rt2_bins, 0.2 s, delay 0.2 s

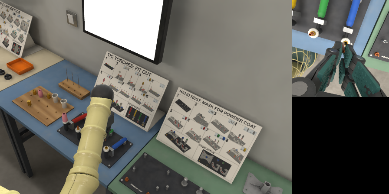R 556 -507 173, 1 1 -100, 0 -100 -1, 7. Base. Camera 21 -1010 1026, 66 39 -64, 57 -81 10

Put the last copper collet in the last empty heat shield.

0 128 128 120 128 128 128 254 128 128 128
